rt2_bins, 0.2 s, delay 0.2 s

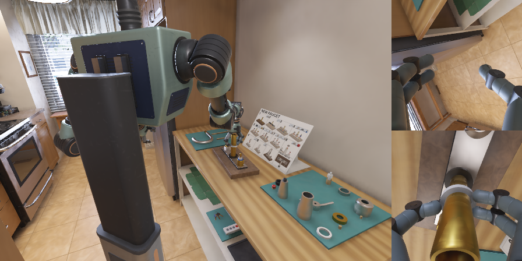R 596 -181 980, -5 0 -100, 84 -55 -4, 36, tips 0 -27 129, 12 26 131, -12 26 131. L 458 328 1029, 69 13 -72, -71 -8 -70, 60, tips 0 39 145, 12 -38 147, -12 -38 146. Base. Camera -434 -426 1498, 84 40 -37, 42 -91 -5

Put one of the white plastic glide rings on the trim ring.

0 128 127 127 128 128 128 211 128 128 128 128 128 128 128 128 128 128 128 128 128 128 128 133 128 128 128 128 128 128 128 128 128 128 128 128
